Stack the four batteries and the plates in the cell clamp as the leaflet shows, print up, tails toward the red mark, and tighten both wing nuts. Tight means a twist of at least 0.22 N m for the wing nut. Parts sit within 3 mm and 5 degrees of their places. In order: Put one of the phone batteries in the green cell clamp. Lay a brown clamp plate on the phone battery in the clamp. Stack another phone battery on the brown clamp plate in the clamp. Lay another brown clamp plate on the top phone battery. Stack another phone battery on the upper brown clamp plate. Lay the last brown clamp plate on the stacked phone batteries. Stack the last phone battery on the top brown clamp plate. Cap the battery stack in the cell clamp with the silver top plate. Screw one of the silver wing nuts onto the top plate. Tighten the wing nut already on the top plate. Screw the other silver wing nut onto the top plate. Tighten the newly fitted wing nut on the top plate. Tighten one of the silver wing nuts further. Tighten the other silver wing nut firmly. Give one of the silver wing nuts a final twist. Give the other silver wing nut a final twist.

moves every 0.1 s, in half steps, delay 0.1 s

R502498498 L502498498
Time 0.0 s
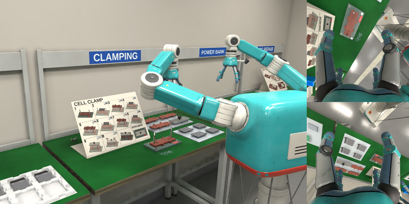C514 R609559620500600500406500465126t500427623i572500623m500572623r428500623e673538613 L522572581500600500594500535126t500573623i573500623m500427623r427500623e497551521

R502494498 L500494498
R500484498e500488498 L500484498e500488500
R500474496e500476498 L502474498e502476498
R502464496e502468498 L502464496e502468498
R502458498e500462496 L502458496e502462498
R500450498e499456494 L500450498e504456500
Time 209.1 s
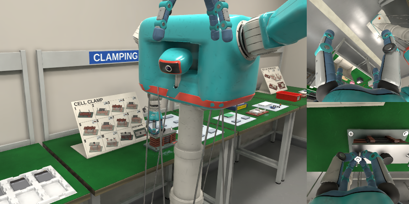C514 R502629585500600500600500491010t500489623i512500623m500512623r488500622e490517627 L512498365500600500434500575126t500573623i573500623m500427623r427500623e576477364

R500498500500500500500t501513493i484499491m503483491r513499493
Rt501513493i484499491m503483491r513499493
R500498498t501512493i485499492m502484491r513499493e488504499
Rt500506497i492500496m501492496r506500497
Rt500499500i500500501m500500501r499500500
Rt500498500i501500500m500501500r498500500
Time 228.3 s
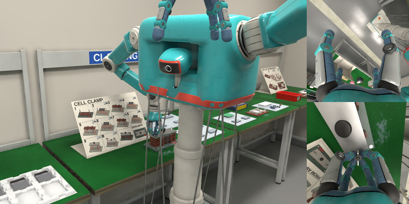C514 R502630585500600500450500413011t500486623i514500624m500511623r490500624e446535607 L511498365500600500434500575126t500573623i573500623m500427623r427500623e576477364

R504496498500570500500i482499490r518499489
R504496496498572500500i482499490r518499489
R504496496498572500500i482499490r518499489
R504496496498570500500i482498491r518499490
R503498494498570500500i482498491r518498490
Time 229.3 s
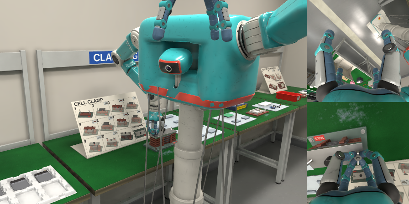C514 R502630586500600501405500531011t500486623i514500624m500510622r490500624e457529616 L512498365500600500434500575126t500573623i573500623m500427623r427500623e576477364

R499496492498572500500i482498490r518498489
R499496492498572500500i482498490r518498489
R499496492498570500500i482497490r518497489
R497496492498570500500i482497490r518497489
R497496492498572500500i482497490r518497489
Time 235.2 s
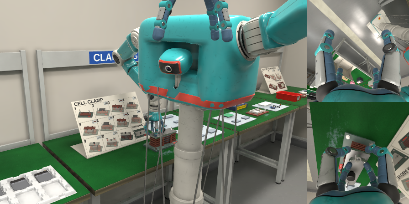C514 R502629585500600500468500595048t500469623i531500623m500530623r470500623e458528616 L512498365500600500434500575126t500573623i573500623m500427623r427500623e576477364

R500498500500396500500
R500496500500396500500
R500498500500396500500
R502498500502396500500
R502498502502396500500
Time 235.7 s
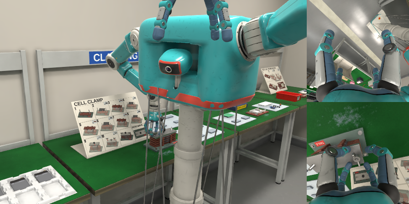C514 R502630585500600500403500525048t500469623i531500623m500530623r470500623e450533610 L512498365500600500434500575126t500573623i573500623m500427623r427500623e576477364

R500496502500396500500e470520467
R500496500500396500500
R500498500500396500500
R500498500502396500500e481516474
R500498500502396500500e493506491
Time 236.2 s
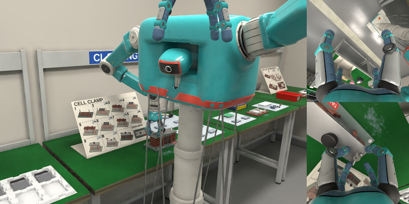C514 R502630585500600500427499432048t500469623i531500623m500530623r470500623e443539602 L512498364500600500434500575126t500573623i573500623m500427623r427500623e576477364

R502498500500396500500e498502496
R502498502500400500500e498500498
R500498500500418500500e502498504
R500496500500442500500
R500496502500470500500
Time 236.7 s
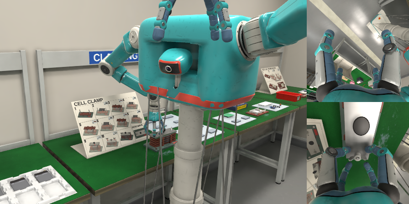C514 R502630585500600500505500400048t500469623i531500623m500530623r470500623e442539600 L512498364500600500434500575126t500573623i573500623m500427623r427500623e576477364

R500498500500490500500
hold
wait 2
R502496502
Rt500504500i496500500m500497500r505500500
Rt500505500i495500500m500496500
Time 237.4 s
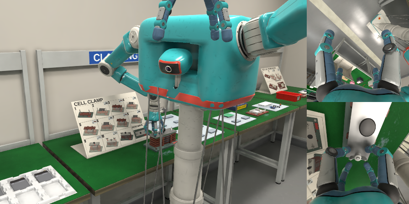C514 R502630585500600500514500401048t500469623i531500623m500530623r470500623e441540600 L512498365500600500434500575126t500573623i573500623m500427623r427500623e576477364

Rt500505500i495500500m500496500r506500500
Rt500505500i495500500m500496500r506500500
Rt500505500i495500500m500496500r506500500
Rt500505500i495500500m500496500r506500500
Rt500505500i495500500m500496500r506500500
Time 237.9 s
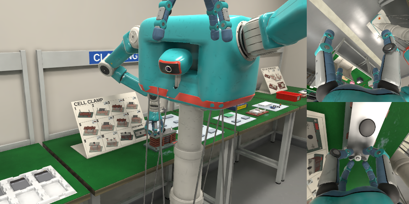C514 R502630585500600500514500401034t500478623i523500623m500525623r478500624e441540600 L512498365500600500434500575126t500573623i573500623m500427623r427500623e576477364

Rt500505500i495500500m500496500r506500500
Rt500505500i495500500m500496500r506500499
Rt500505500i495500500m500496500r506500499
Rt500505500i495500500m500496500r506500500
Rt500505500i494500500m500496500r505500500
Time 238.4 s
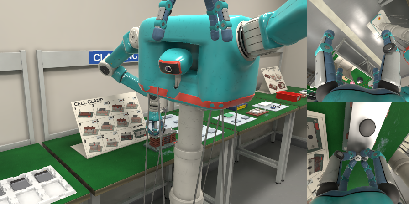C514 R502630585500600500514500401021t500485623i516500623m500519623r487500623e441540600 L512498365500600500434500575126t500573623i573500623m500427623r427500623e576477364

R502498500t500499500i494500500m500496500r500500499
Rt500499499i499500499m500495500r500500499
Rm500495500
Rm500495500
Rm500495500
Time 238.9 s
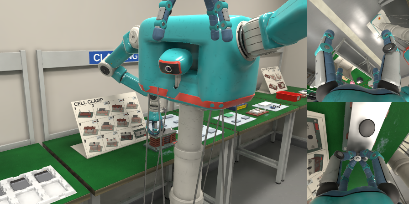C514 R502630585500600500514500401015t500484623i515500623m500513623r487500623e441540600 L512498365500600500434500575126t500573623i573500623m500427623r427500623e576477364

Rt500503499i495500498m500496498r505500498
Rt500508497i488500495m500491495r511500495
Rt500512494i483500491m500485491r516500491
Ri483500491m500485491
R500496502500502500500
R500496502500510500500
R500496502500522500500
R500496504500534500500
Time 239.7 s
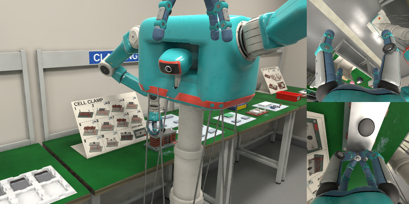C514 R502630585500600500511500401012t500486623i513500623m500511622r489500622e442540600 L512498364500600500434500575126t500573623i573500623m500427623r427500623e576477364

R500496504500544500500
R502496502500550500500
R502496502500550500500
R502496502500550500500
R502496502500550500500
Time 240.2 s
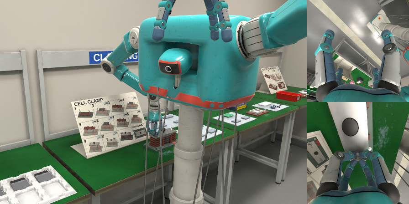C514 R502630585500600500471500404012t500486623i513500623m500511622r489500622e444537604 L511498364500600500434500575126t500573623i573500623m500427623r427500623e576477364

R502496502500550500500
R502496502500550500500
R502496502500550500500
R504496500500550500500t500511494i484499491m501486492r514499493
R504496500500550500500i484499491m501486492r513499493
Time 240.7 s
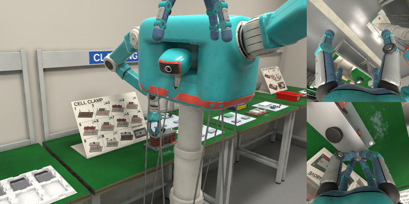C514 R502630585500600500430500428011t500486623i513500623m500511622r489500622e448534608 L511498364500600500434500575126t500573623i573500623m500427623r427500623e576477364

R502496500498548498500i484499491m501486492r514499492
R504496500498548498500i484499491m501486492r514499492
R504496500500550500500i484499491m501486492r514499492
R504496500500550500500i484499491m501486492r514499492
R504496498500550500500i484498491m501486492r514498492
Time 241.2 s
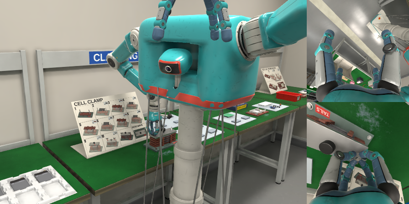C514 R502630585500600500405500468012t500486623i513500623m500511622r489500622e451532611 L511498365500600500434500575126t500573623i573500623m500427623r427500623e576477364

R504496498500550500500i484498491m501486492r514498492
R504494498500550500500i484498492m501486492r514498493
R504494498498548500500i484498492m501486492r514498493
R504494496498550500500i484498491m501486492r514498492
R504496496500550500500i484498491m501486492r514498492
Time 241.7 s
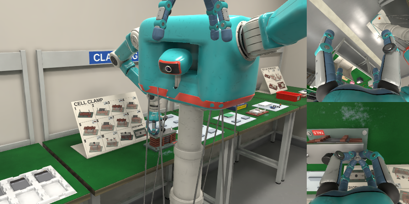C514 R502630586500600500401500514012t500486623i513500623m500511622r489500623e455530614 L511498365500600500434500575126t500573623i573500623m500427623r427500623e576477364

R504496496500550500500i484498491m501486492r514498492
R504496496498550500500i484498491m501486492r513498492
R504496496498550500500i484498491m501486492r514498492
R504496496498550500500i484498491m501486492r513498492
R502496496498548500500i484498491m501487492r513498492
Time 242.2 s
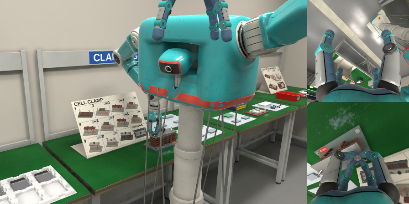C514 R502630586500600501419499558012t500486623i513500623m500511622r489500623e459528617 L511498365500600500434500575126t500573623i573500623m500427623r427500623e576477364

R501496494500548500500i484498491m501487492r513498492
R499496494500550500500i484498491m501487492r513498493
R499496494498550500500i484497491m501487492r513497493
R500496496498550500500i484497491m501487492r513497493
R500494496498550500500i484497491m501487492r514497492
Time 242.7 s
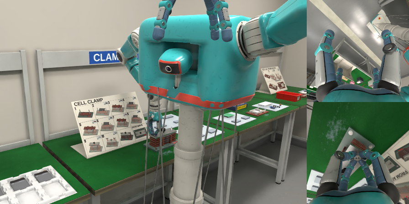C514 R503630586500600501454500589012t500486623i513500623m500511622r489500622e463526619 L512498365500600500434500575126t500573623i573500623m500427623r427500623e576477364

R499494494500550500500i484497491m501487492r513497492
R499496494500548500500i484497491m501487492r513497492
R500494496498548502500t500512493i484497491m501487492r513497492
R498494496498550502500i484497491m501487493r513497493
R497496494500550500500t500512494i484497491m501487493r513497493
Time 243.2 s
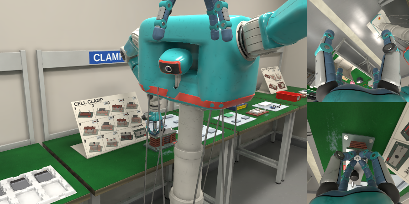C514 R503630586500600500499500600012t500486623i513500623m500511622r489500622e468524622 L512498365500600500434500575126t500573623i573500623m500427623r427500623e576477364

R497496494500550500500i484497491m501487493r513497493
R498494496500548500500i484497491m501487492r513497493
R498494496500548502500i484497491m501487493r513497493
R498494496500548502500t500512493i484497491m501487492r513497492e510496503
R496496496498550500500i484497491m501487492r513497492e500498500
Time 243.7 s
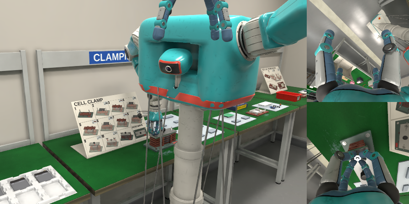C514 R503630586500600501545499589012t500486623i513500623m500511622r489500622e473522624 L512498365500600500434500575126t500573623i573500623m500427623r427500623e576477364

R496496496498550500500i484497491m501487493r513497493e498498500
R496496498500550502500i484497491m501487493r513497493e498500500
R496496498500548502500i484497491m501487493r513497493
R496496498500548500500i484497491m501487493r513497493e502498500
R496496498500546500500i484497491m501487493r513497493e498498500
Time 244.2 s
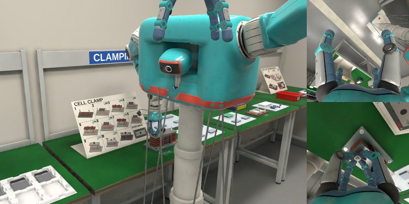C514 R503630585500600500581500559012t500486623i513500623m500511622r489500622e474522624 L512498365500600500434500575126t500573623i573500623m500427623r427500623e576477364

R496496498500538502500i484497491m501487493r513497493e494500499
R496496498500528502500i484497491m501487493r513497493
R496496498500514500500i484497491m501487493r513497493e492500499
Ri484497491m501487493r513497493
Ri484497491m501487493r513497493
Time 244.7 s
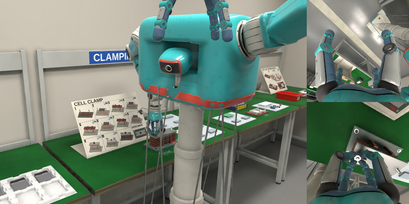C514 R503630585500600500595500531012t500486623i513500623m500511622r489500622e473522624 L512498365500600500434500575126t500573623i573500623m500427623r427500623e576477364

Ri484497491m501487493r513497493
Ri484497491m501487493r513497493
Ri484497491m501487493r513497493
Ri484497491m501487493r513497493
Ri484497491m501487493r513497493
Ri484497491m501487493r513497493
Ri484497491m501487493r513497493
R496496500500500502500i484497491m501487493r513497493
R496496500500506502500i484497491m502487493r513496493
R494496501500514500500i484497491m502487493r513496494
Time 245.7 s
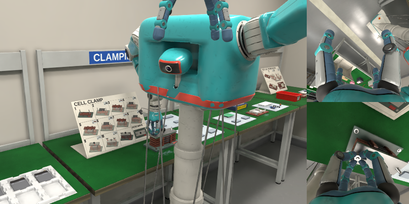C514 R503630585500600500595500531012t500486623i513500623m500511622r489500622e473522624 L512498365500600500434500575126t500573623i573500623m500427623r427500623e576477364

R494496501500522500500i484497491m502487493r513496494e496498500
R496496500500528502500i484497491m501487493r513496493e492500499
R496496500500532502500i484496491m501487493r513496493
R496496500500532500500i484496491m502487493r513496493
R496496500500532500500i484496491m502487493r513496493e500498502
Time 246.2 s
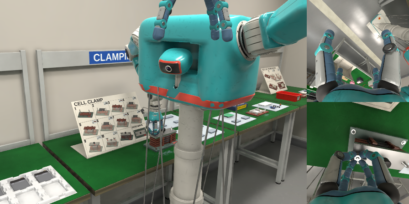C514 R503630585500600500600500509012t500486622i513500623m500511623r489500623e474522624 L512498365500600500434500575126t500573623i573500623m500427623r427500623e576477364

R496496500502532502500i484496491m502487493r513496493e494502499
R496496500502532502500i484496491m502488493r513496493
R496496500500532500500i484496491m502487493r513496493
R496496500500532500500i484496491m502487493r513496493
R496496502500532502500i484496491m502488493r513496493
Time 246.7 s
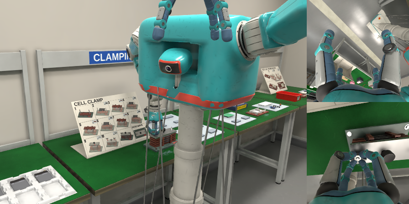C514 R503630585501600500597499477012t500486622i513500623m500511623r489500623e475522624 L512498365500600500434500575126t500573623i573500623m500427623r427500623e576477364

R498496502500532502500i484496491m502488493r513496493
R498496502500532500500i483496491m502488493r513496493
R498496502502534500500i483496491m502488493r513496493
R498496502502532502500i483496491m502488493r513496493
R498494502500532502500i483496491m502488493r513496493e510494503
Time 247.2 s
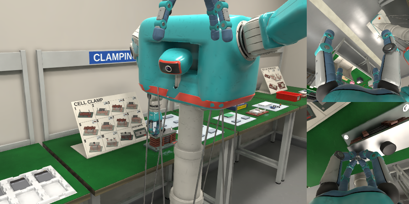C514 R503630585501600500585499448012t500486622i513500623m500511622r489500623e480520625 L512498364500600500434500575126t500573623i573500623m500427623r427500623e576477364

R498494502500532500500i483496490m502488493r513496492
R498494502500526500500t500512493i483496490m502488493r513496492
R498494502500518500500t500513493i483496490m502488493r513496493
Ri483496490m502488493r513496493
Rt500512494i484496491m502488493r513496493
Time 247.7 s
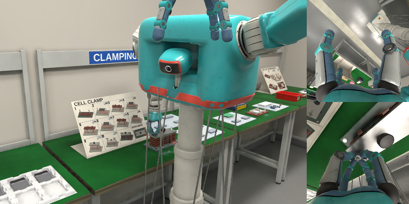C514 R503630585500600499569499428012t500486622i513500623m500511622r489500623e483519626 L512498365500600500434500575126t500573623i573500623m500427623r427500623e576477364

Rt500511494i483496490m502488493r513496493
Rt500512494i483496491m502488493r513496493
Rt500512493i483496491m502488493r513496493
Ri483496490m502488493r513496493
Ri483496490m502488493r513496493
Ri483496490m502488493r513496493
Rt500511494i483496490m502488493r513496493
Ri483496490m502488493r513496493
Rt500509495i487497493m501491495r510497495
Rt500503498i495499498m500497498r503499498
Rt500499500i501500500m500501500r499500500
Rt500498500i502500500m500502500r498500500
Rt500497500i503500500m500503500r497500500
Rt500496500i504500500m500503500r496500500
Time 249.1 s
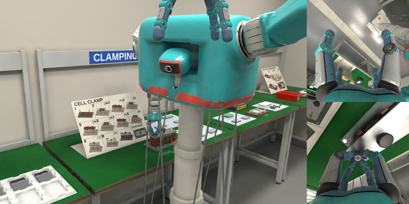C514 R502630585500600500569500427016t500485623i515500624m500513623r487500623e483519626 L512498365500600500434500575126t500573623i573500623m500427623r427500623e576477364

Rt500488500i512500500m500514500r487500500
Rt500489500i513500500m500515500r486500500
Rt500492500m500512500
Rt500496500m500506500
Rr497500500
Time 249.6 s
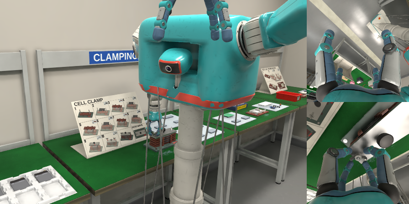C514 R502629585500600500569500427040t500473623i526500623m500526623r475500623e483519626 L512498365500600500434500575126t500573623i573500623m500427623r427500623e576477364

hold
hold
hold
R500480500
R500466502500498500500
R500474502500480500500
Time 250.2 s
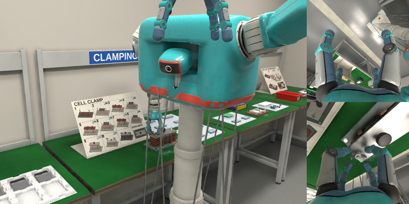C514 R502627585500600500569500428046t500470623i530500624m500530623r471500623e483518626 L512498365500600500434500575126t500573623i573500623m500427623r427500623e576477364

R500490500500456500500
R500496498500430500500e449516489
R500498500500408500500
R498498502500400500500e448518483
R500496500500400500500
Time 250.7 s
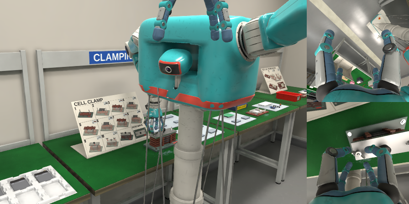C514 R502625585500600500598500480046t500470623i530500624m500530623r471500623e473518625 L512498365500600500434500575126t500573623i573500623m500427623r427500623e576477364

R502498500500400500500
R502498500500398500500
R500498502500400500500
R500496502500398500500
R500496500500398500500
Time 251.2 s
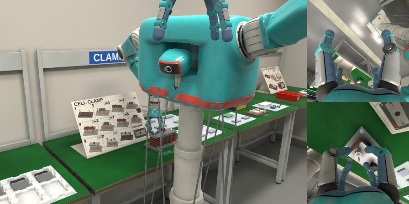C514 R502625585500600500572500569046t500470623i530500624m500530623r471500623e463522621 L512498365500600500434500575126t500573623i573500623m500427623r427500623e576477364

R502496500500398500500e468516481
R502498500500400500500
R500498500500400500500
R500498500500398500500
R500498500500400500500
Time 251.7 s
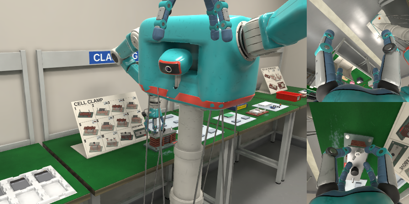C514 R503625585500600500493500600046t500470623i530500624m500530623r471500623e455526616 L512498365500600500434500575126t500573623i573500623m500427623r427500623e576477364

R500496500500400500500
R502496500500402500500
R502498500500420500500
R500496502502442500500e480510484
R498484502502462500500
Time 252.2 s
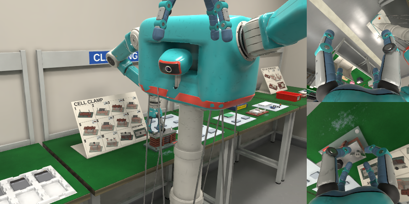C514 R503625585500600500415500552046t500470623i530500624m500530623r471500623e450530612 L512498365500600500434500575126t500573623i573500623m500427623r427500623e576477364

R496472502500476500500
R494458505500474500500
R493448507500468500500
R485442514500464500500
R478440522500464500500
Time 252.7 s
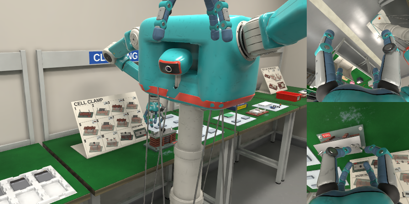C514 R501615587500600500403500524046t500470623i530500624m500530623r471500623e445524611 L512498365500600500434500575126t500573623i573500623m500427623r427500623e576477364

R469438533500464500500
R460438542500462500500
R455438547500464500500
R453436551500464500500
R455434549500464500500
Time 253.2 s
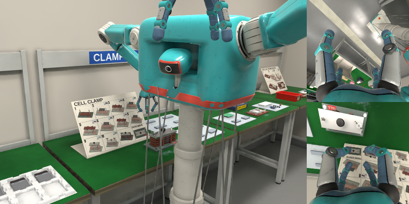C514 R490599597500600501401500489046t500470623i530500624m500530623r471500623e440499611 L512498365500600500434500575126t500573623i573500623m500427623r427500623e576477364

R457432547500464500500
R457432545500464500500
R455432549500464500500
R453440549500464500500
R449448552500464500500
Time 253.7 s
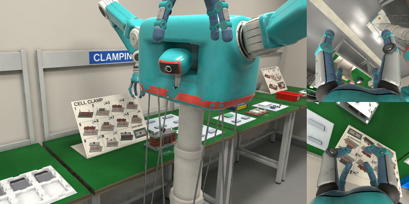C514 R478581610500600501410500455046t500470623i530500624m500530623r471500623e443467602 L512498364500600500434500575126t500573623i573500623m500427623r427500623e576477364

R447462554500464500500
R448476556500462500500
R444486558498462500500
R438488561500464500500
R440490561500464500500
